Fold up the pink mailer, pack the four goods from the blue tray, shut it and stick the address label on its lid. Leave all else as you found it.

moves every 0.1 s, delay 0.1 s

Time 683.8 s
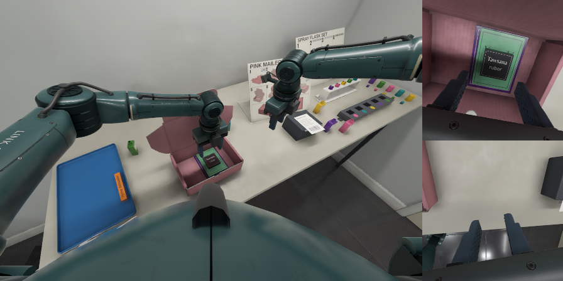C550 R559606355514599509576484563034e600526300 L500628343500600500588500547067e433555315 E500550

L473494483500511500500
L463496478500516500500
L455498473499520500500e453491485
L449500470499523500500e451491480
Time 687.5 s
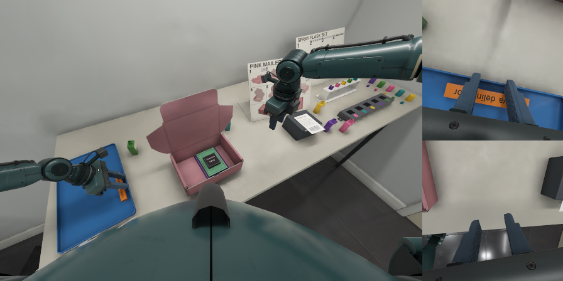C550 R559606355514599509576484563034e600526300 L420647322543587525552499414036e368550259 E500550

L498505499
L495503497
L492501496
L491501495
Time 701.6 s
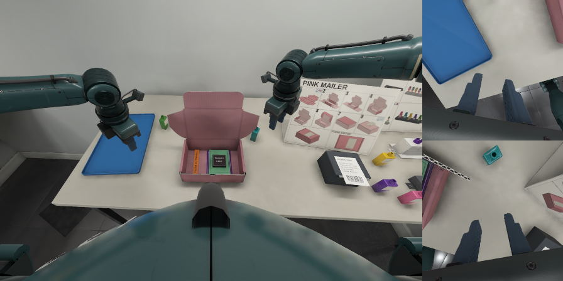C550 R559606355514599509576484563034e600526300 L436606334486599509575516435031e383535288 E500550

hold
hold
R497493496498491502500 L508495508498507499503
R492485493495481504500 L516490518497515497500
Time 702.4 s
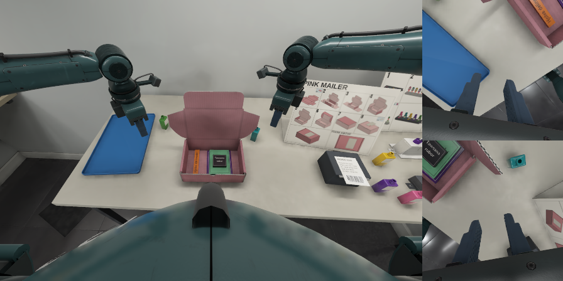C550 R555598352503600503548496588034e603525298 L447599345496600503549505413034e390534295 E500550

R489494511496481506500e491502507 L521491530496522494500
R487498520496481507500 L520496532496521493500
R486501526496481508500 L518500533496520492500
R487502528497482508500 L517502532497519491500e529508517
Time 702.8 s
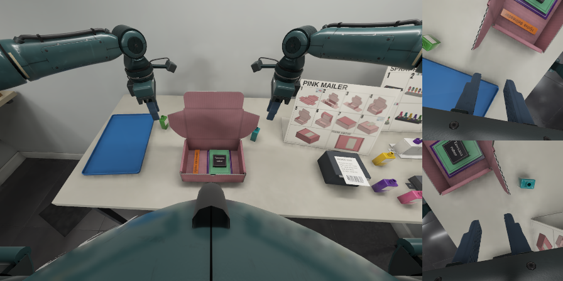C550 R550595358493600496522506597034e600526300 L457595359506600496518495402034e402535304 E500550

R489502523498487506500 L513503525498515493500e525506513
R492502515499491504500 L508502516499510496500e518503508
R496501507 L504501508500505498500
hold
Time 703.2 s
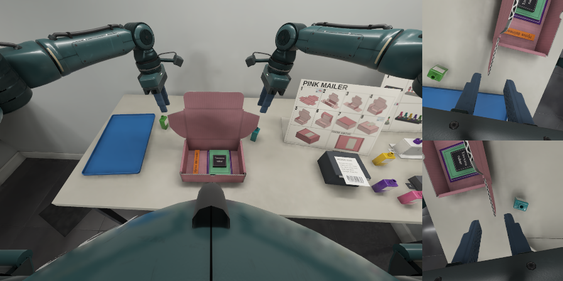C550 R546596366486599491503510599034e591531306 L462596368513599490498490401034e413537310 E500550

R500499500501500500500 L500499500
hold
hold
hold
L499500501
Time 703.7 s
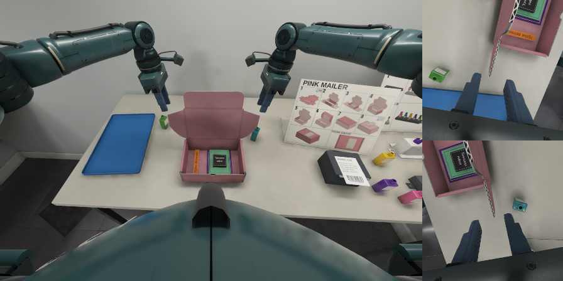C550 R546596366486599491503509600034e591532307 L462596368514599490497491400034e413537311 E500550

hold
hold
hold
R498510500 L502511499
R496520499499501500500 L505522499
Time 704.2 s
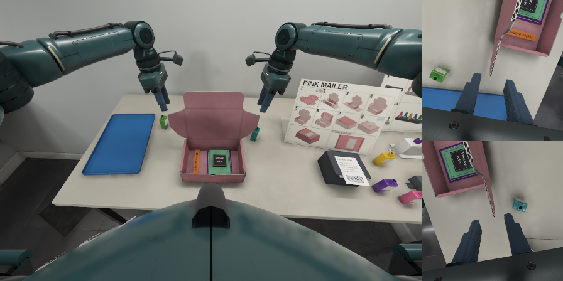C550 R546596366486599491503509600034e591532307 L462596368514599490497491400034e413537311 E500550

R496526498 L505527499499500500500
R496527498 L504526498499499500500
R496523498499500500500e494507503 L504523498
R496517498499501500500e495504502 L504518499
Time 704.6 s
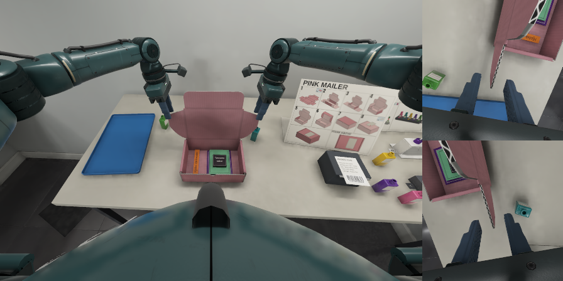C550 R544606366485598491503510599034e590537308 L463606368514598489498490401034e415543311 E500550

R498509499e498503501 L501511500
Re500504501 L500503500
hold
hold
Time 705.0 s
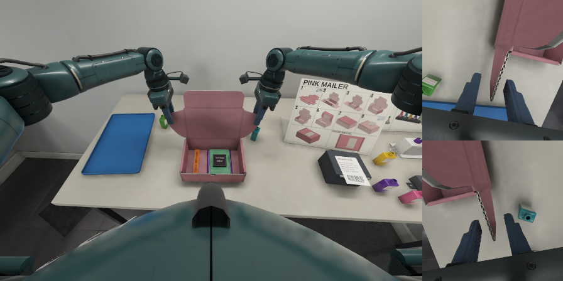C550 R543611365485598490504511599034e588538308 L464611367514598489498490401034e416545311 E500550

hold
hold
R500500500500500500466 L500500500499500500466
hold
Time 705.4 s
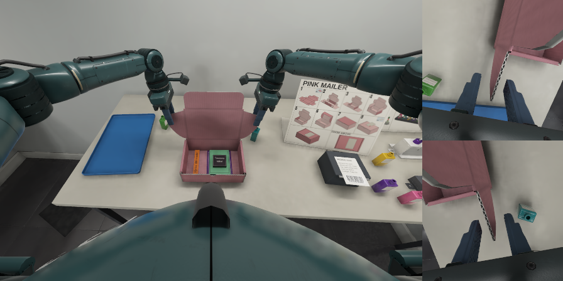C550 R543611365485598490504511599034e589539308 L464612367514599489498490401034e416545311 E500550

hold
hold
hold
hold
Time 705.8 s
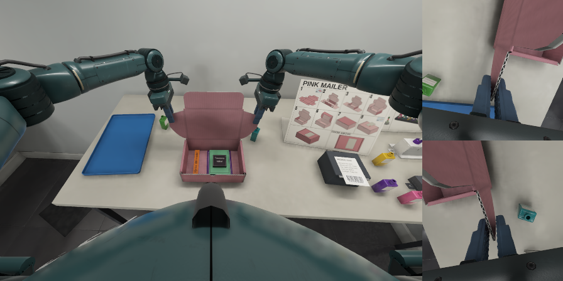C550 R543611365485598490504511599008e588539308 L464612368514598489498489401003e416546312 E500550

hold
hold
R499499498500504500500 L500500498501495500500
R498498494501512499500 L500499494501487501500
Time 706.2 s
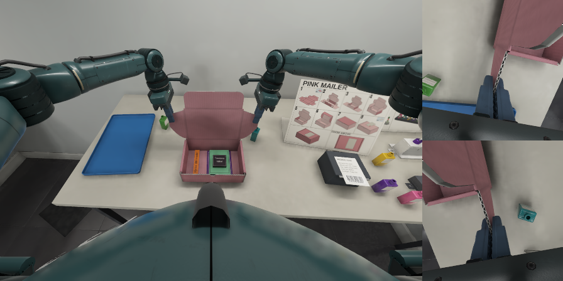C550 R543611365485598490505511599003e588539308 L464612367514598489499489401003e416546312 E500550

R497498490501520498500 L501499490501480502500
R496498488502525498500e512490494 L503498487501475502500
R495499486502528498500e510487494 L506498485502472502500e486490492
R493499484502530498500e509487494 L508498484503470502500
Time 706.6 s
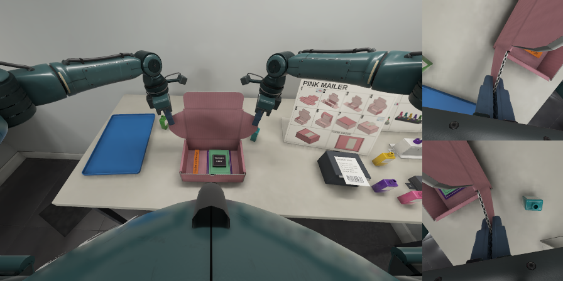C550 R542611361486599496531508595002e593536306 L464611364513599495525491404003e410544309 E500550

R491500483503531498500e506486495 L510499483503468502500
R490501484504533498500 L511500483504467501500
R488501485505533499500 L512501484505467500500
R487501485505533500500 L513501485505467500500
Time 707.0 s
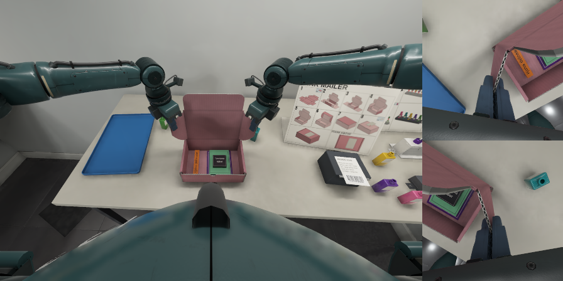C550 R539611355490599507571502570002e596530303 L467611357510599506567498426003e405540307 E500550

R487502486506532501500 L514502486506468499500
R487502487507532502500e491491503 L515503487507468498500
R486503489508531502500e489490504 L515504488507469497500
R486504491508529503500e487496506 L514505490508472497500
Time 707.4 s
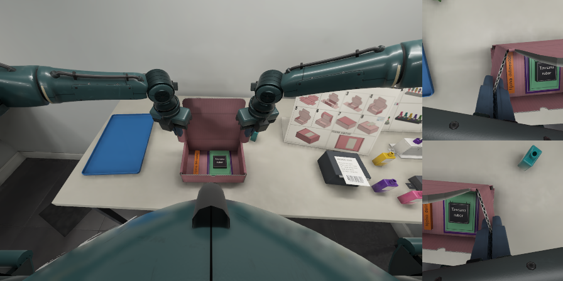C550 R534611349496598521596498528003e595526303 L473612351505598520595502468003e405539307 E500550

R487505492509526504500e488500506 L512506491509474496500
R489506493510523504500e489503506 L511507491510477495500
R493509492512517504500e491506505 L508509490512483496500
R497512490515508502500 L504511489515492498500
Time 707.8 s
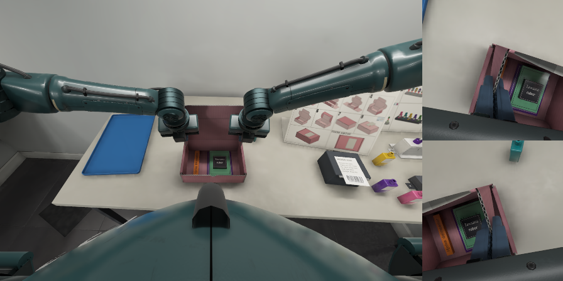C550 R529614345502594535599502488002e589525306 L478614347500594534600498507003e408541308 E500550

R500514488518501500500e499519504 L500513489518499499500e500511500
R501515488519499499500e501530504 L499515489520501500500
R501516489520498499500e501540503 L499516490520502501500
R501516491519498499500 L499515491519502501500
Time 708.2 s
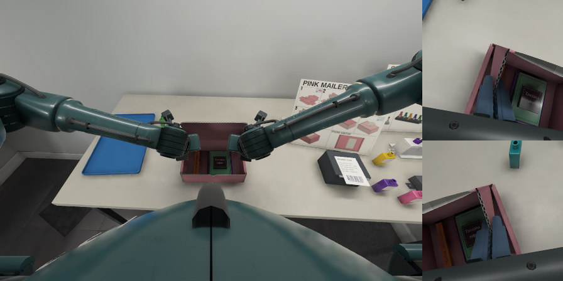C550 R528620340503579561598508484003e589533308 L478620341499579561599492511003e409546309 E500550

R501514493517499499500e503546497 L499514493517502501500
R500513494515499498500e504547494 L499512494515502501500
R500512496513499498500e501536495 L499511495513501500500
R500510498511499499500e498528495 L500509497511500500500
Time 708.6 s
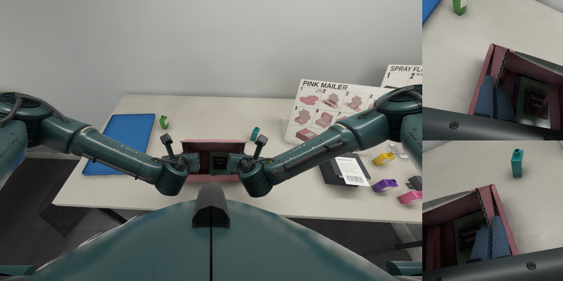C550 R528626337504562579599509489002e590552307 L478626338500562578599492506003e412556309 E500550

R500507499507500500500 L500506498508500500500
R500503499503500500500 L501503499
R500501500
hold
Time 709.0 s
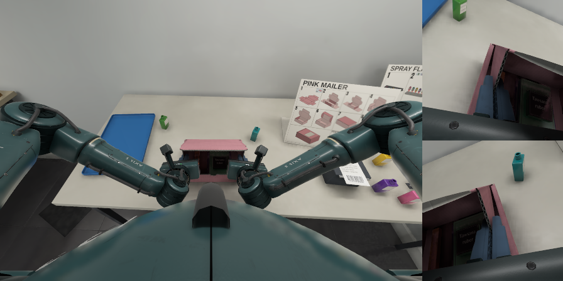C550 R528628336503554584599510490002e589560306 L478628337500555584599491506003e415561308 E500550

hold
L500500500500501500540
L500500500500501500540
L500500500500500500540
L500500500500500500540
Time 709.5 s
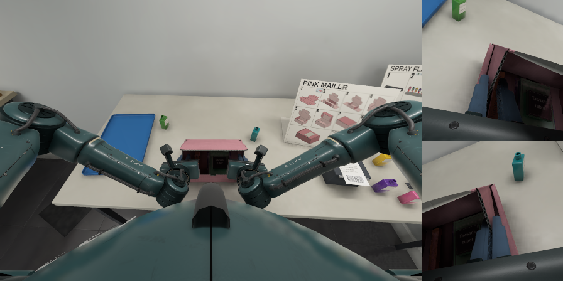C550 R528628336503554584599509490002e589560306 L478628337501555584599491505018e414561308 E500550

L500500500500500500540
L500500500500500500538
hold
hold
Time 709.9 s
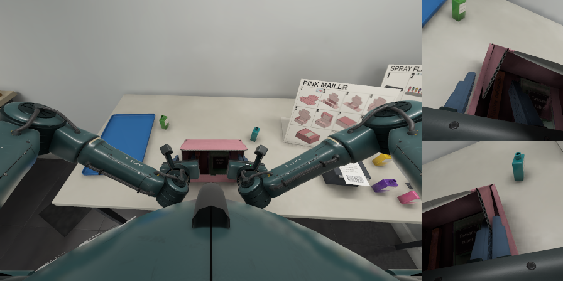C550 R528628336503555584599509490002e589560306 L478628337501555584599491505054e414561308 E500550

hold
hold
L499496494500501501500
L498490483500502503500
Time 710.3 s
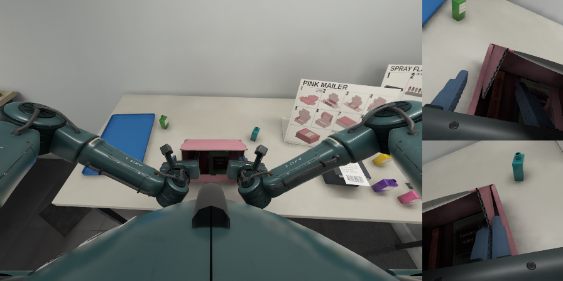C550 R528628336503555584599509490002e589560306 L478628337501555584599491505070e414561308 E500550

L496485476499504506500e498493501
L494484476498505509500e501489503
L491487481495505515500e504486505
L486493488490505522500e506482506
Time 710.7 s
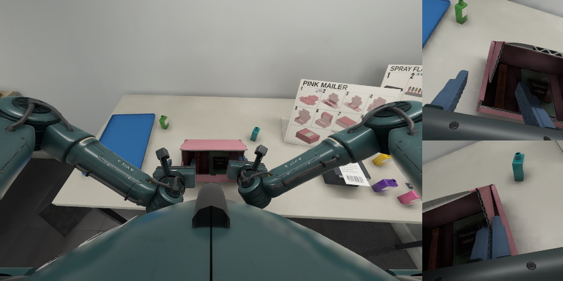C550 R528628336503554584599509490002e589560306 L476622327500557582600502499070e414558309 E500550

L482496493487505528500e508479507
L477496494485506533500e513475508
L477494494484507534500
L479493495484508533500
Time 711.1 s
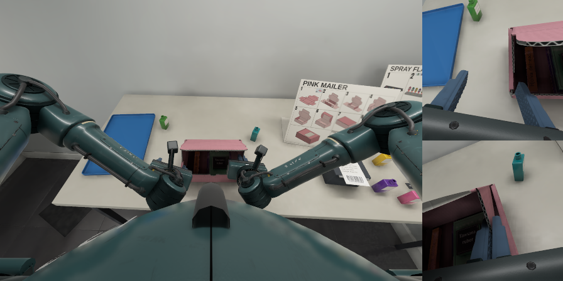C550 R528628336503555584599509490002e589560306 L467620324479567571589543485070e417549312 E500550

L483491499484511528500
L489487504483516520500
L496481508481521512500
L502476512478527505500
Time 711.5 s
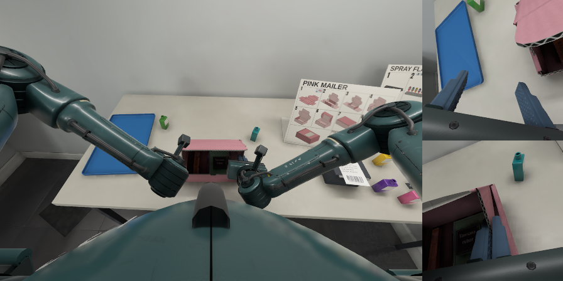C550 R528628336503555584599509490002e589560306 L461615324467573560562565456070e419538313 E500550

L505473514476530500500e460456473
L505472514476531499500e461461470
L506472513478531499500
L506474511479528499500
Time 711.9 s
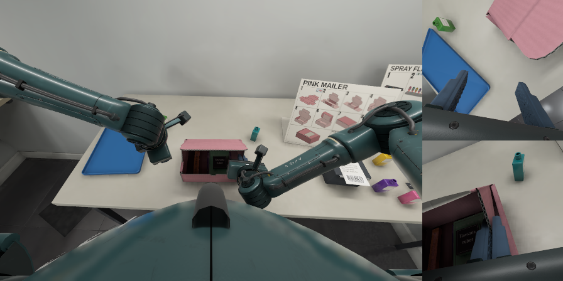C550 R528628336503554584599509490002e589560306 L462604329486589544536546419070e404520303 E500550

L509478508482524499500
L513484507487518499500
L521491505491513499500
L529496504494508500500
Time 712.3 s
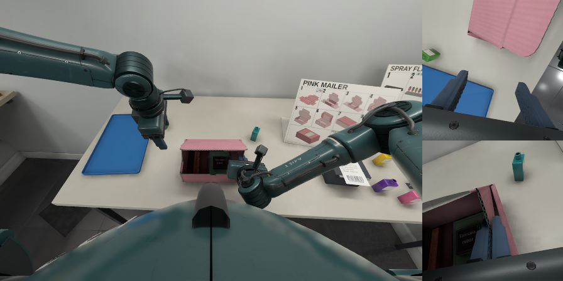C550 R528628336503555584599509490002e589560306 L468594333500598521503521402070e400515298 E500550

L539499504e535497520
L547501503e544497521
L549503501500500500500e545499519
L545503501e541502515
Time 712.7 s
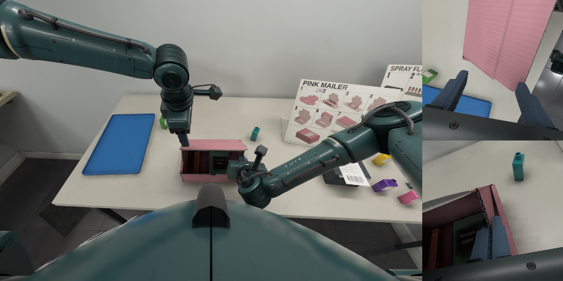C550 R528628336503554584599509490002e589560306 L486594335500599517498517401070e414515306 E500550

L536504501e533504511
L524510498e523505507
L516514497
L511515496
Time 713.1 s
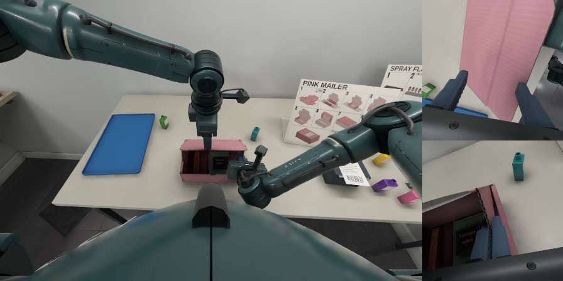C550 R528628336503554584599509490002e589560306 L500597334500599517498517401070e429516311 E500550

L507511497
hold
hold
hold
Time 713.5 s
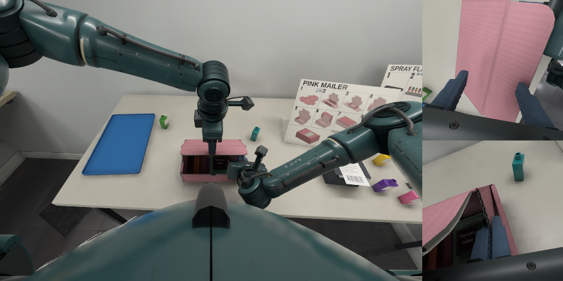C550 R528628336503554584599510490002e589560306 L502600333500599517497517401070e433518312 E500550

R500500500499500500516
hold
hold
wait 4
L500501500
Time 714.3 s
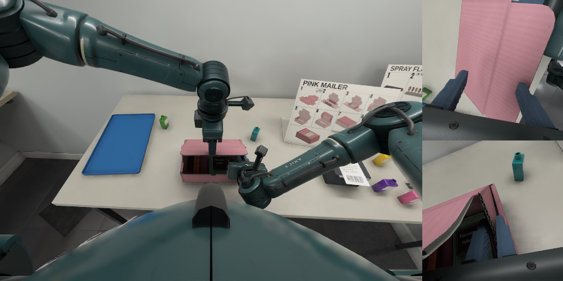C550 R528628336503554584599510490016e589560306 L502601333500599517497517401070e433518312 E500550

R500496493501499499500e503505497
R501489482502498497500e507511493
R503485475502497496500
R504484474502496495500
